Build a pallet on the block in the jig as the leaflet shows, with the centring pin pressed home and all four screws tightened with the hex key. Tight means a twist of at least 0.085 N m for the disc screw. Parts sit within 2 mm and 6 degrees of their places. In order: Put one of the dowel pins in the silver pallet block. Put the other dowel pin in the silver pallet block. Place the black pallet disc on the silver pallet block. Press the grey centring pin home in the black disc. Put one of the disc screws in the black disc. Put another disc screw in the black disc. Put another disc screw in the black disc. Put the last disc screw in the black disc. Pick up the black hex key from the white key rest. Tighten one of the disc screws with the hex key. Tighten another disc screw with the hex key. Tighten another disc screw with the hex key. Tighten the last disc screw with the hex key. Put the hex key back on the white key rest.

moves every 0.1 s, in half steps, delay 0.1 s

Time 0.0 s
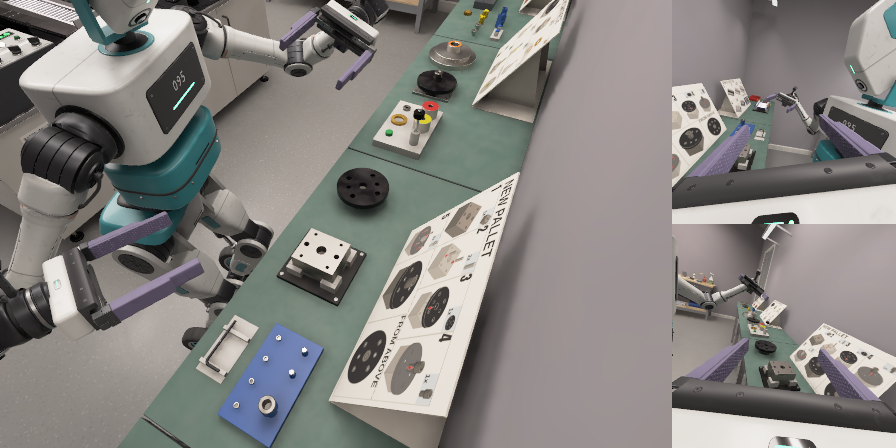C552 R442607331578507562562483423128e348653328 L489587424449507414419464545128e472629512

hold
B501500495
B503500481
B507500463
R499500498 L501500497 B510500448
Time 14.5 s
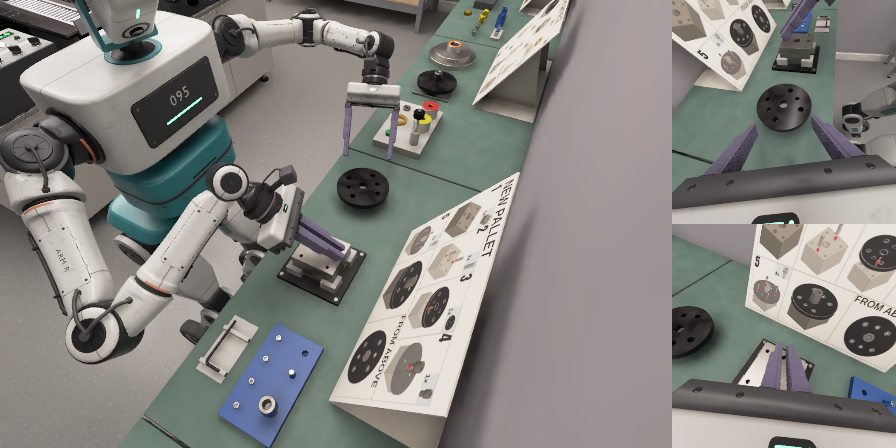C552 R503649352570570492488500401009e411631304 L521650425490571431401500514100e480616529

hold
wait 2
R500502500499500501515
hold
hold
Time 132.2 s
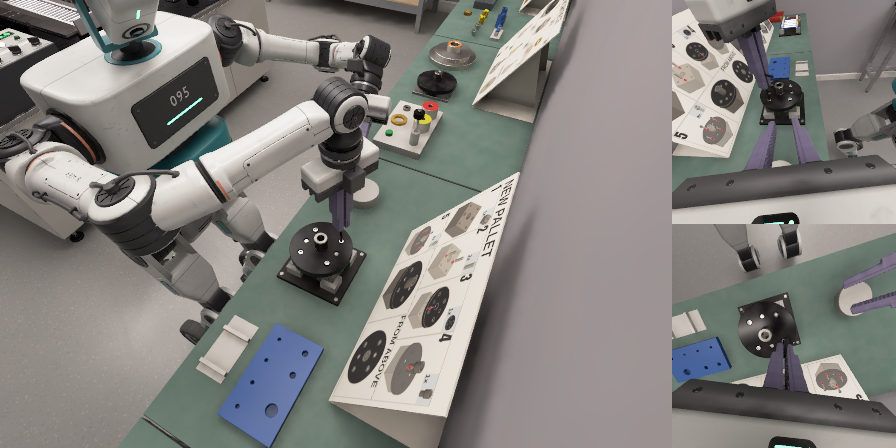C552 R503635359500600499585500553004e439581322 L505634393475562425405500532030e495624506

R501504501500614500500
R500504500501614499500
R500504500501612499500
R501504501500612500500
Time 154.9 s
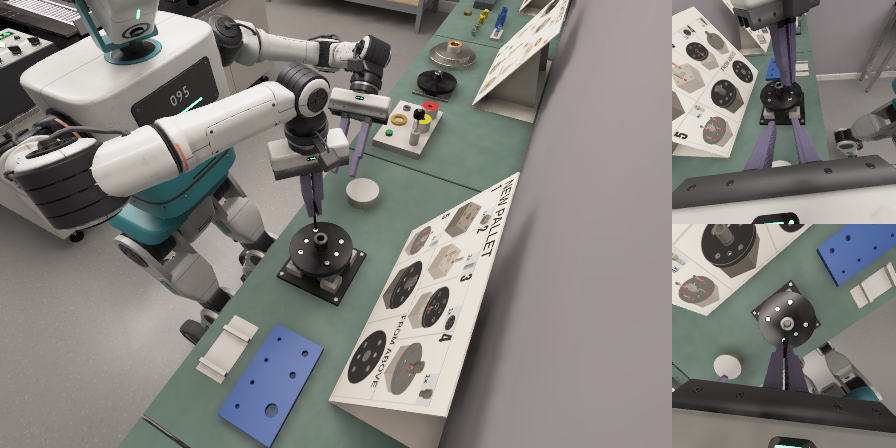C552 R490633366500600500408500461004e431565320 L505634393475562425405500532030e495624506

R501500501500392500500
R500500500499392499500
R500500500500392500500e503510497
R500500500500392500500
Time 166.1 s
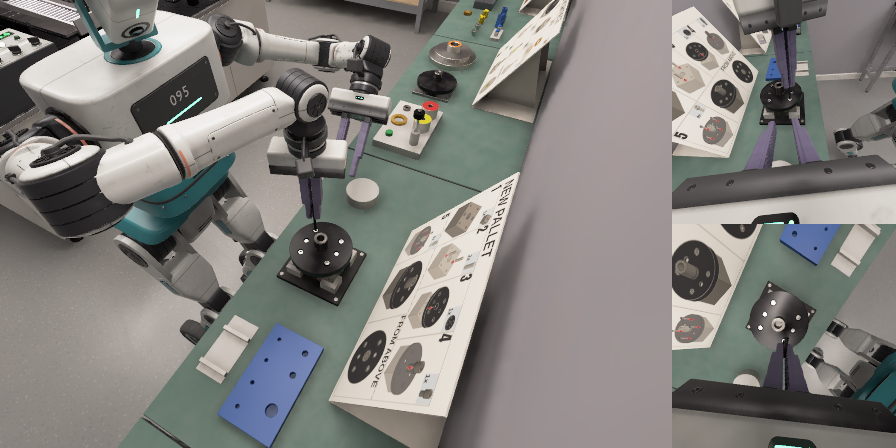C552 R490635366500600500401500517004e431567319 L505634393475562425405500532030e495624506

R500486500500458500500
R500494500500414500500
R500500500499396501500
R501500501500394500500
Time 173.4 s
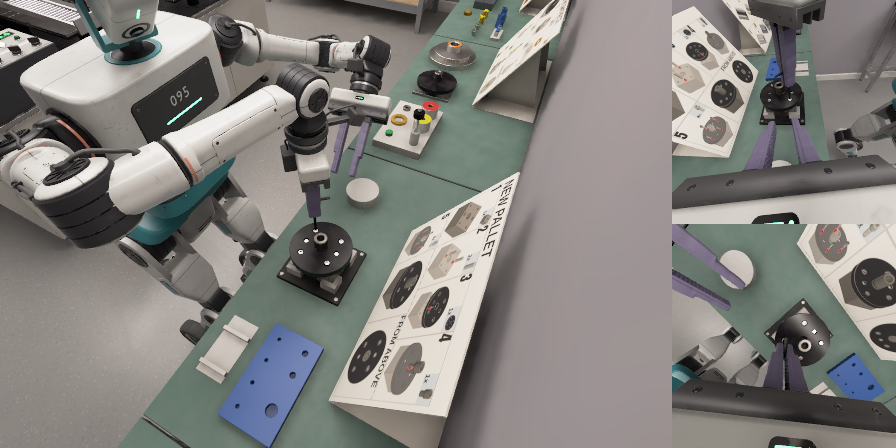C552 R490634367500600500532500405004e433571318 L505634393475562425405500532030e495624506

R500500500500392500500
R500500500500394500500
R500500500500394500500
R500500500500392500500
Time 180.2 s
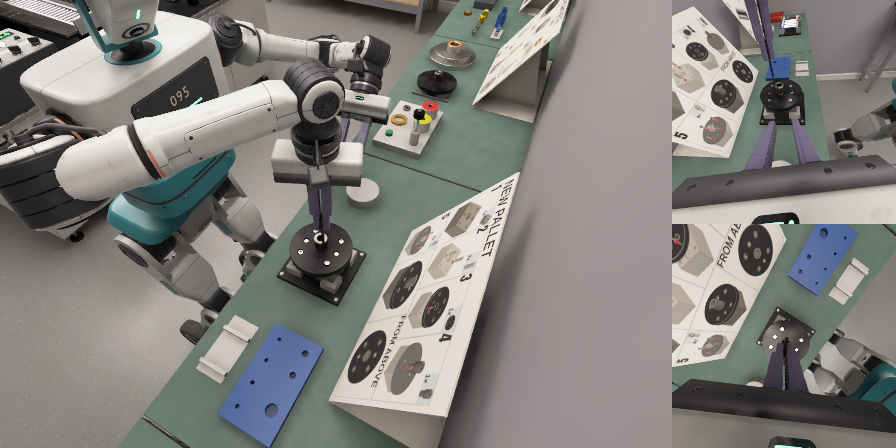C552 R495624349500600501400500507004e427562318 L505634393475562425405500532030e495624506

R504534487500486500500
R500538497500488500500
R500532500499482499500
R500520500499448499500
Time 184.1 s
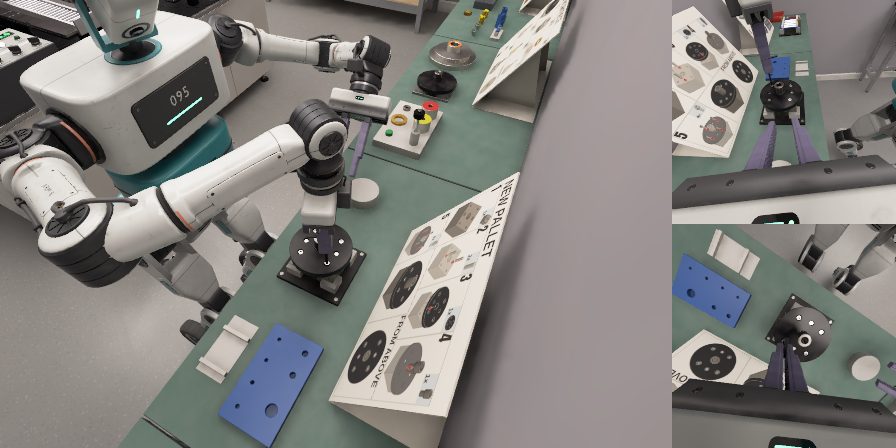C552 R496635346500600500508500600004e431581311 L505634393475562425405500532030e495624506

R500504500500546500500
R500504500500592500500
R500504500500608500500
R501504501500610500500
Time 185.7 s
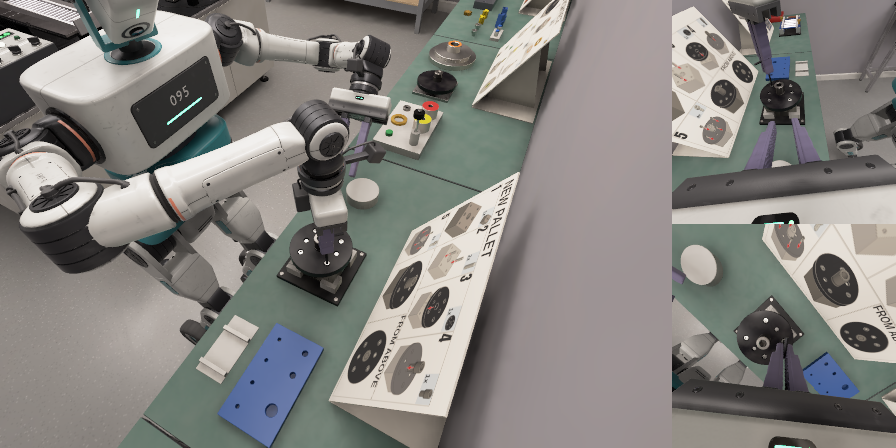C552 R496635346500600500512500401004e429575312 L505634393475562425405500532030e495624506

R500504500500610500500
R500504500500612500500
R500504500500612500500e497480506
R500504500500612500500
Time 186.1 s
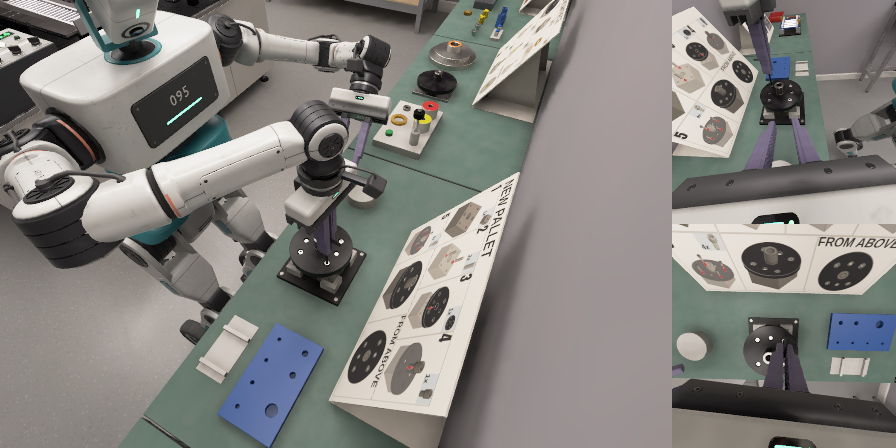C552 R496635346500600500443500418004e429573313 L505634393475562425405500532030e495624506

R500504500500610500500
R500504500499610501500
R500504500499612501500
R500502500500604500500
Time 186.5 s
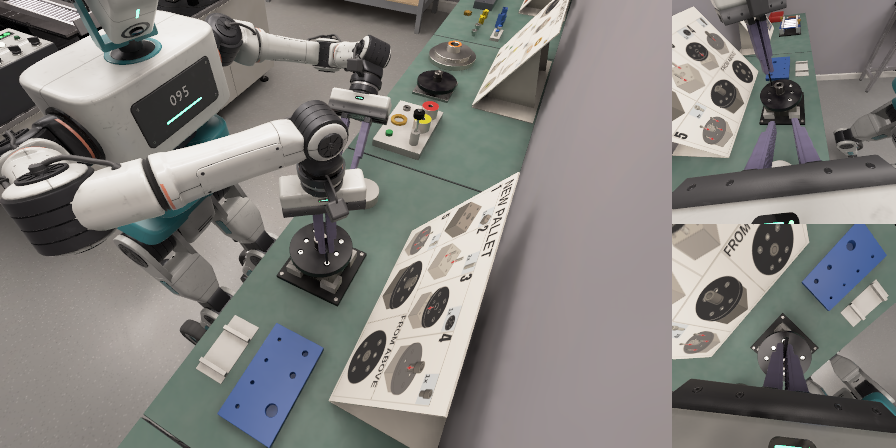C552 R496635346500600500401500487004e428569314 L505634393475562425405500532030e495624506

R500496500500564500500
R500488500500514500500
R500486500500458500500
R500492500500416500500
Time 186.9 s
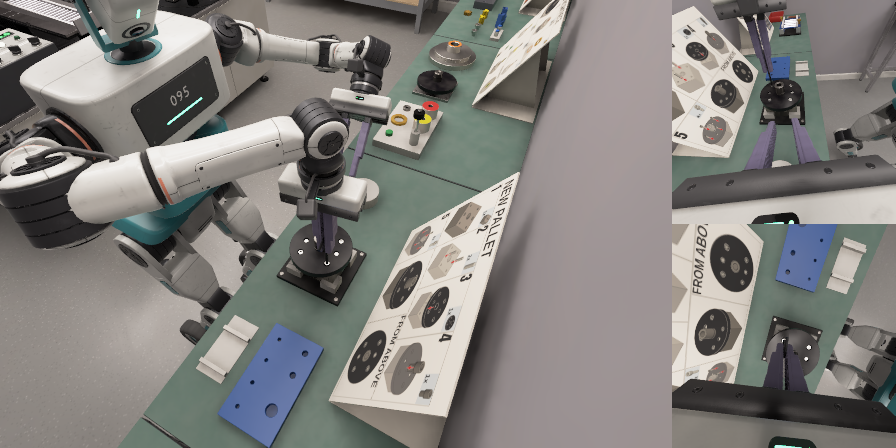C552 R496634346500600500404500530004e428566315 L505634393475562425405500532030e495624506

R501500499500396500500
R501502499500392500500
R500500500500392500500
R500500500500394500500
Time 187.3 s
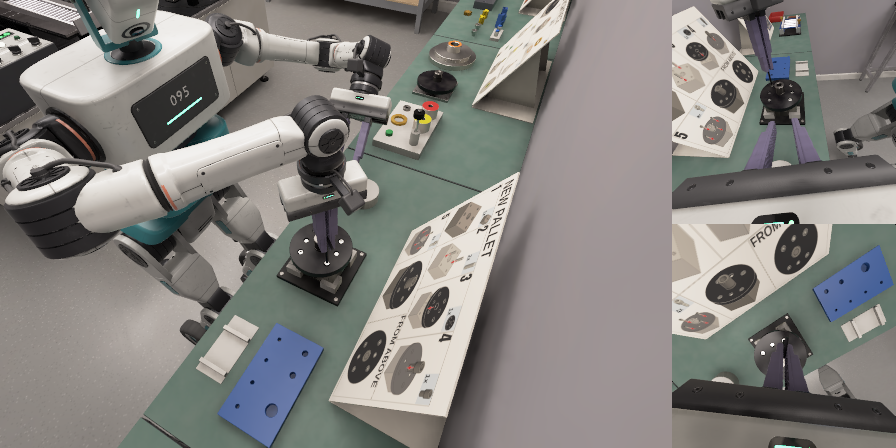C552 R496633345500600500411500455004e428569314 L505634393475562425405500532030e495624506

R500500500500394500500
R500500500500392500500
R500500500500392500500e501506499
R501500501500392500500
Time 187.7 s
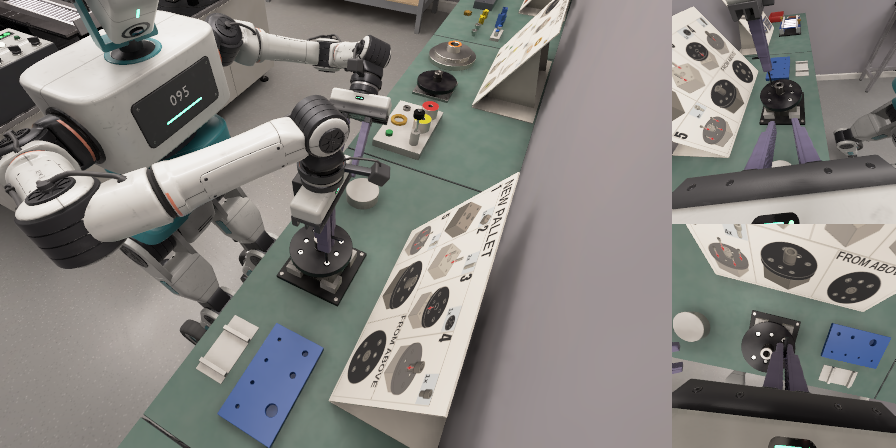C552 R496633346500600500471500404004e429573313 L505634393475562425405500532030e495624506

R501500501500392500500
R500502500500392500500
R497500500500392500500
R500500500500394500500
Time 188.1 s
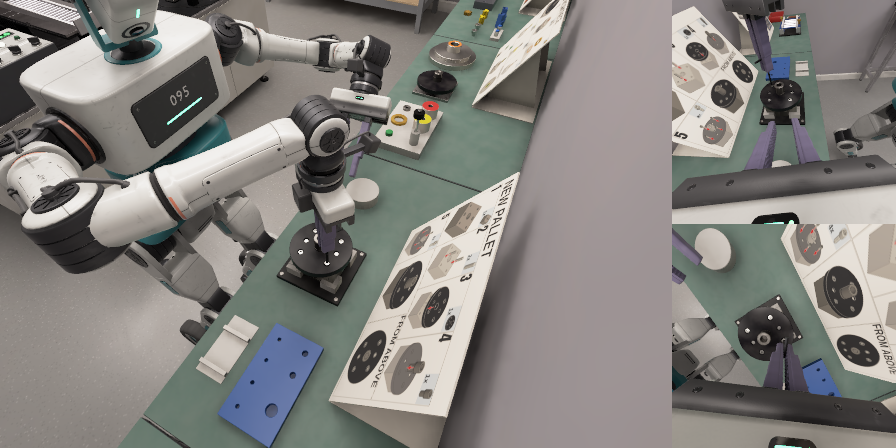C552 R496633346500600500550500413004e430575313 L505634393475562425405500532030e495624506

R500500500500394500500
R500500500500392500500
R500500500500392500500
R499500501500392500500
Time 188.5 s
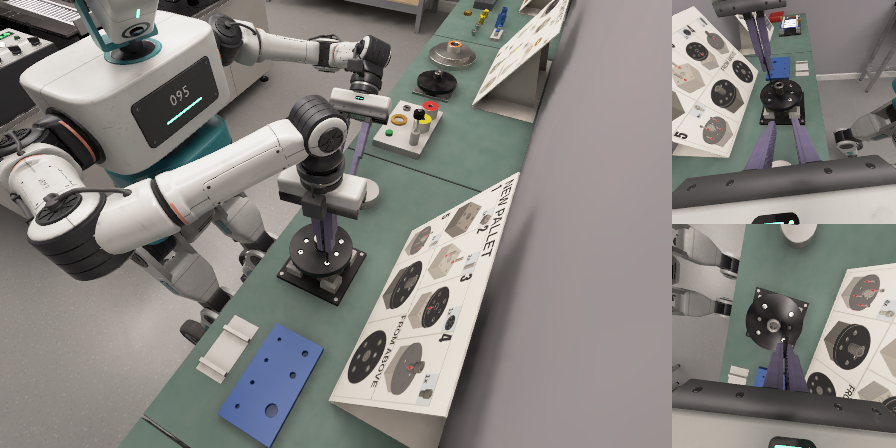C552 R496633346501600500597499476004e430577312 L505634393475562425405500532030e495624506

R500500500499392501500e501502501
R500500500499392501500
R500500500500392500500
R500500500500392500500
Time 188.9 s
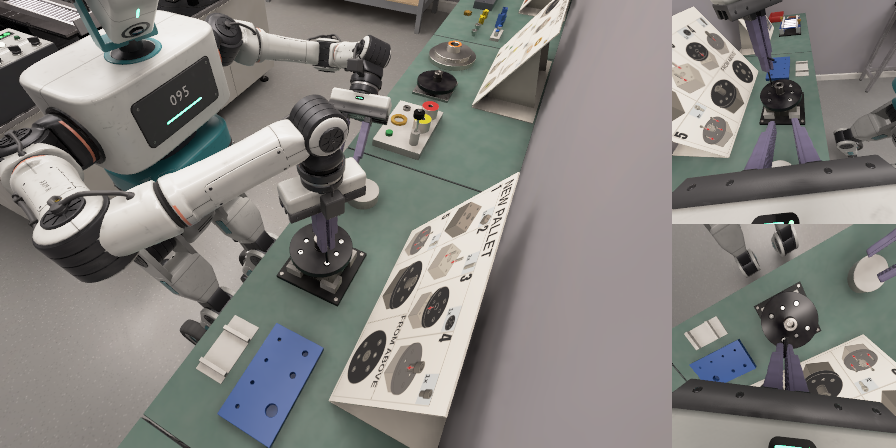C552 R496633346500600500584500554004e430579312 L505634393475562425405500532030e495624506

R500500500500394500500
R500500500499394501500
R500500500500392500500
R500502500500400500500
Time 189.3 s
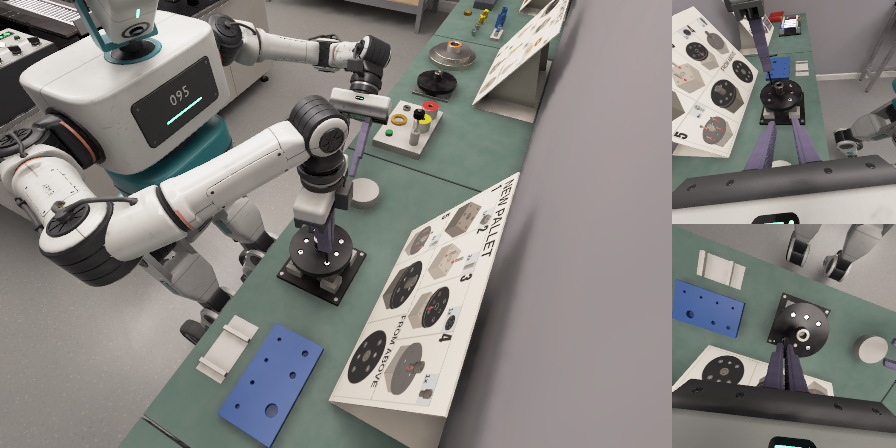C552 R496633346500600500519500598004e431581312 L505634393475562425405500532030e495624506

R499510499500438500500
R500514500500476500500
R500510500
R500504500
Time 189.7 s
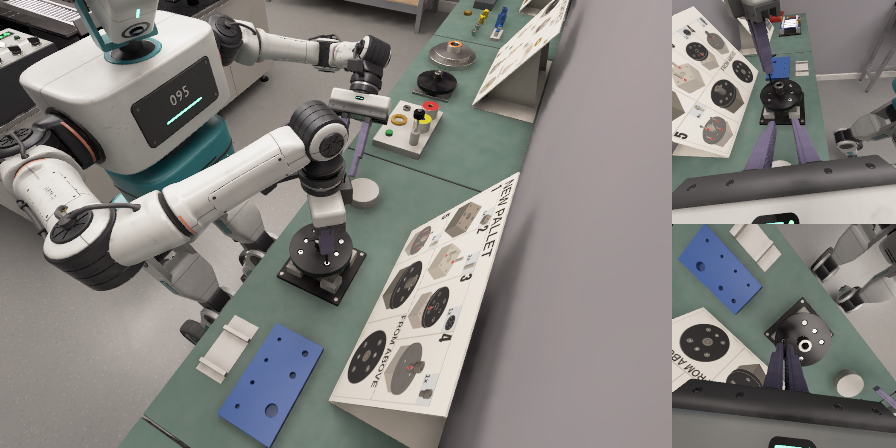C552 R496635345500600500480500598004e431583311 L505634393475562425405500532030e495624506

hold
hold
R500504500500548500500
R500504500500594500500e497488500
R500504500500610500500
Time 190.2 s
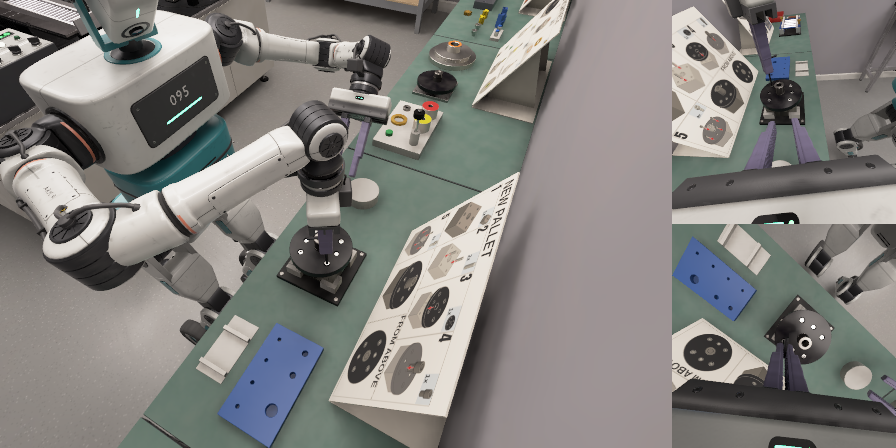C552 R496635346500600500504500600004e431583311 L505634393475562425405500532030e495624506

R500504500500612500500
R500504500500612500500
R500504500500612500500
R501504501500612500500
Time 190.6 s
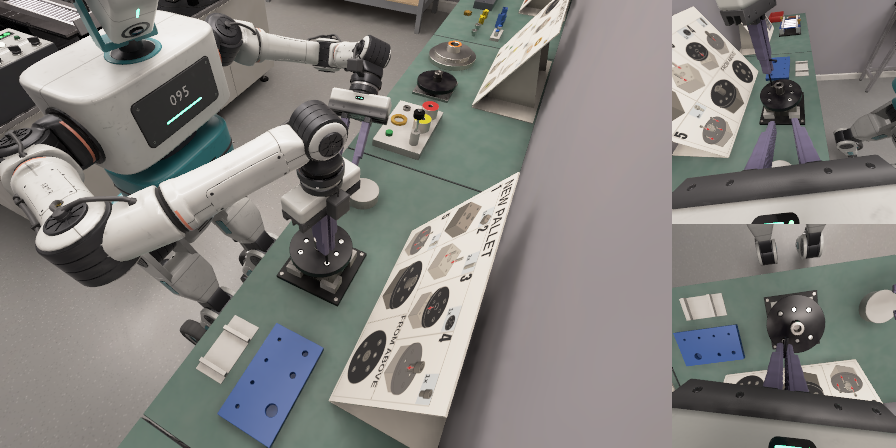C552 R496635346500600500569500572004e430580311 L505634393475562425405500532030e495624506

R501504501500612500500
R500504500500612500500
R500504500501614499500
R500504500501614499500
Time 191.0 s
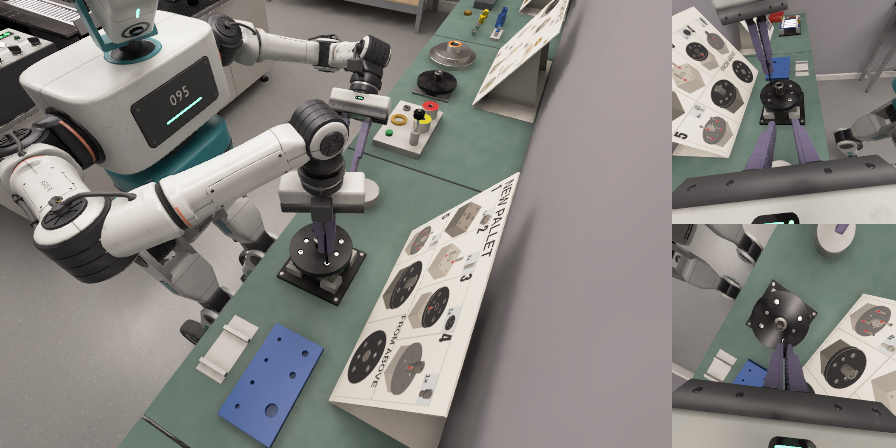C552 R496635346500600499599500487004e430579312 L505634393475562425405500532030e495624506

R500504500500612500500e497484503
R501504501500612500500
R501504501500612500500
R500504500500612500500
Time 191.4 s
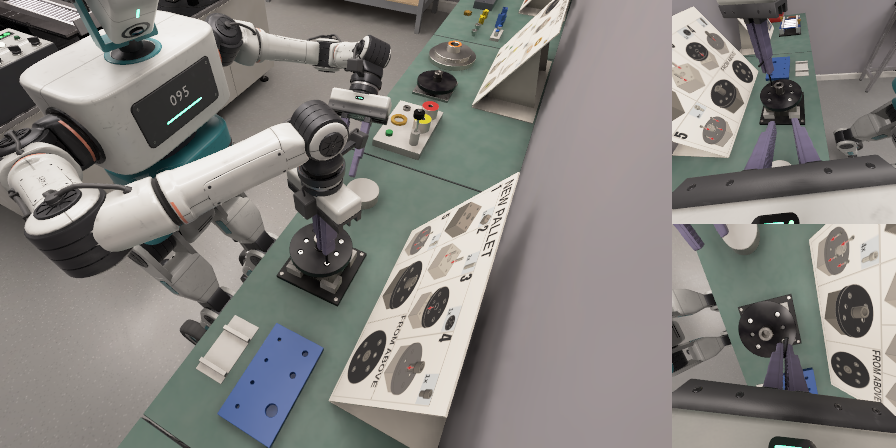C552 R496635346500600500565500424004e430576312 L505634393475562425405500532030e495624506

R500504500500612500500
R500504500500612500500
R501504499500612500500
R500504500500612500500
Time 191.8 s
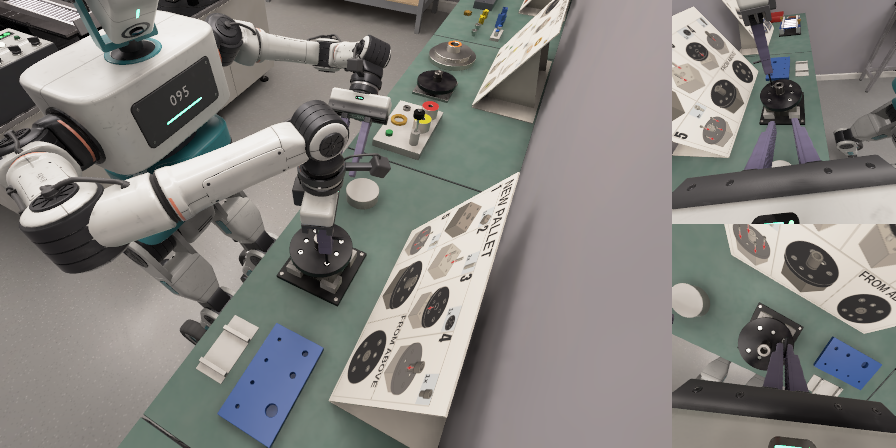C552 R496635346500600500488500401004e429575312 L505634393475562425405500532030e495624506

R500504500500612500500
R500504500500612500500
R500504500500614500500e496482504
R500504500500614500500
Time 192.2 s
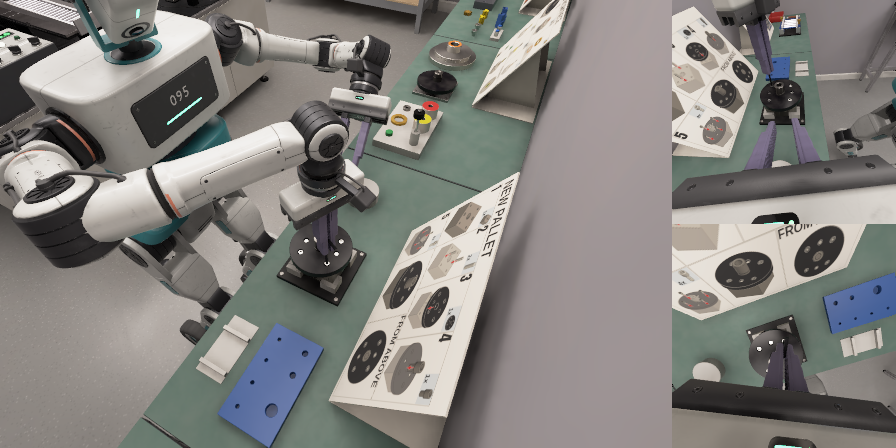C552 R496635346500600500413500451004e429572313 L505634393475562425405500532030e495624506

R500504500500612500500
R500504500500610500500
R500502500500604500500
R500496500500566500500
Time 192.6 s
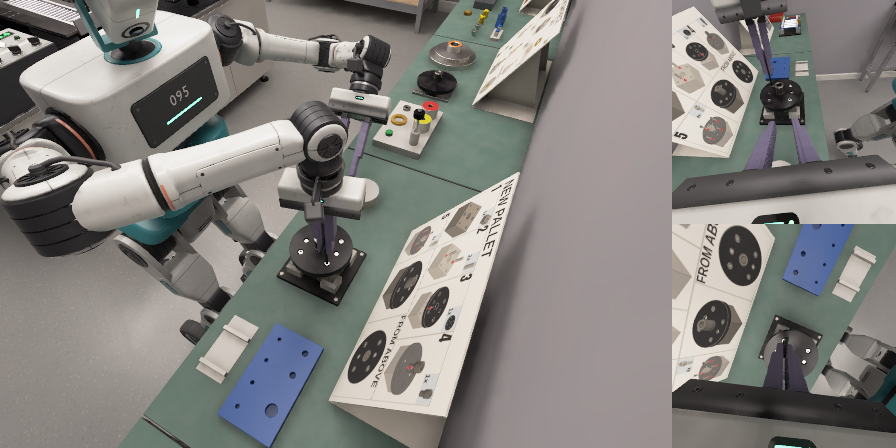C552 R496635346500600500405500531004e428569314 L505634393475562425405500532030e495624506

R500488500500516500500
R500486500500460500500
R500494500500416500500
R501500499500396500500
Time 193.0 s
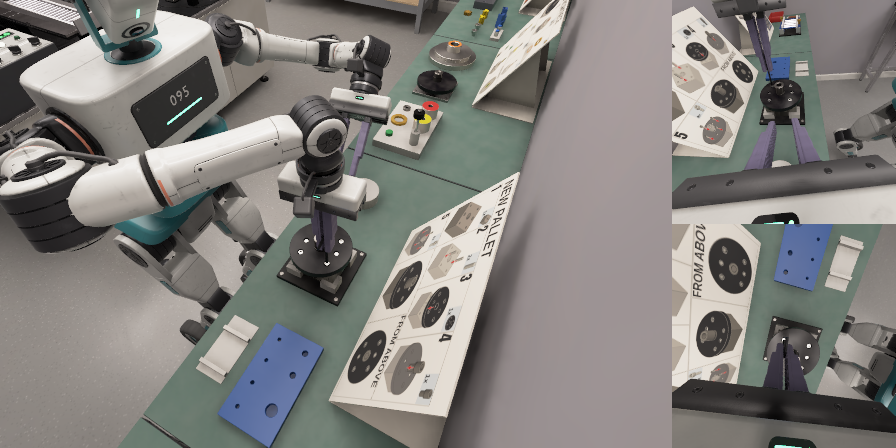C552 R496633346500600500407500537004e428568314 L505634393475562425405500532030e495624506

R501500499500392500500
R500500500500392500500
R500500500500394500500
R500500500500394500500e501506499
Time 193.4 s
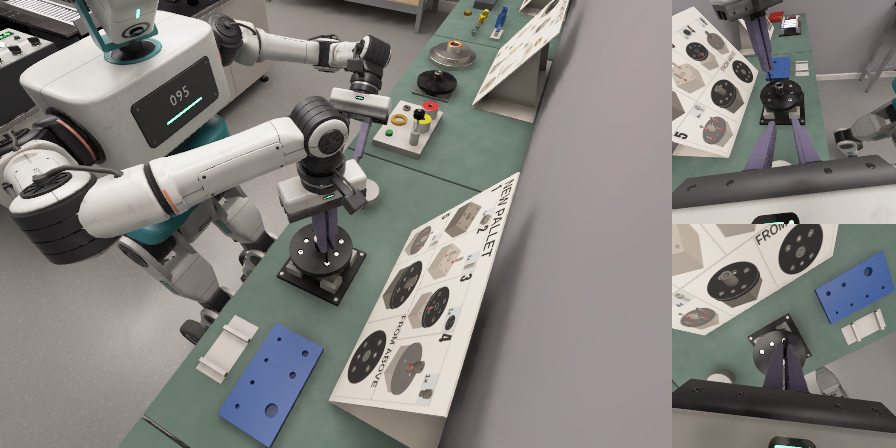C552 R496634346500600500413500450004e429571313 L505634393475562425405500532030e495624506

R500500500500392500500
R501500501500392500500
R501500501500392500500
R500500500500392500500
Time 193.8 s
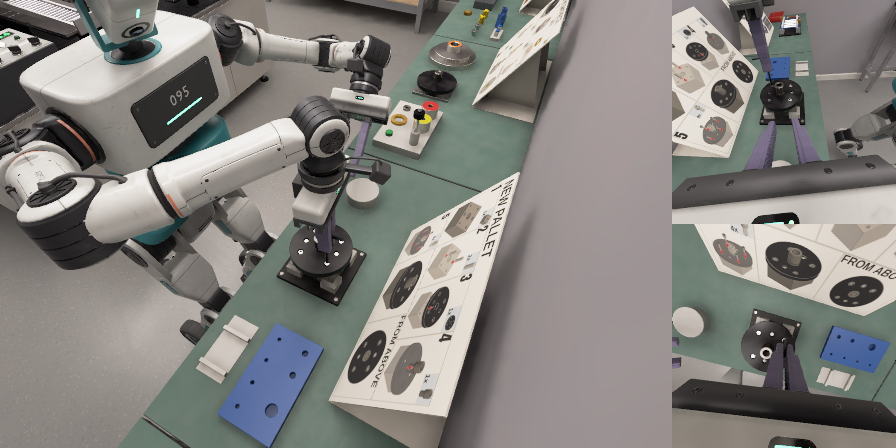C552 R496633346500600500476500403004e429573313 L505634393475562425405500532030e495624506

R499500501500392500500
R500500500500392500500
R500500500500392500500
R500502500500394500500
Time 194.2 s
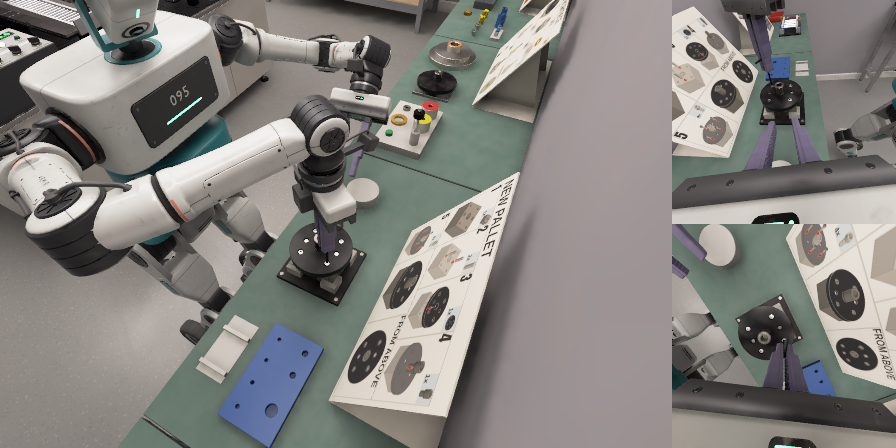C552 R496633346500600500554500416004e430576312 L505634393475562425405500532030e495624506

R500500500500394500500
R500500500500392500500e499502499
R500500500500392500500
R500500500500392500500
